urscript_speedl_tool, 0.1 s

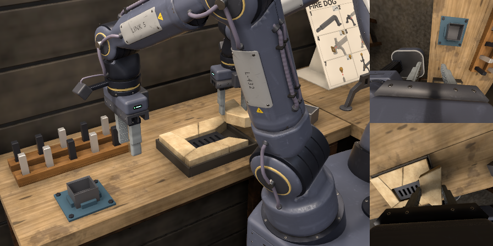R 111 543 1092, 0 100 0, 95 -1 31, 52. L -130 481 817, 0 100 0, -52 0 85, 50. Base. Camera 644, -1 47 88, 100 3 0

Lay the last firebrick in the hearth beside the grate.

speedl(in_tool([-0.034, -0.018, 0.010, -0.02, -0.01, -0.49]), a=5) # right
rq_move(162) # right
speedl(in_tool([0.000, 0.000, 0.000, 0.00, 0.00, 0.00]), a=5) # left
rq_move(140) # left
set_base([0.000, 0.000, 0.00])
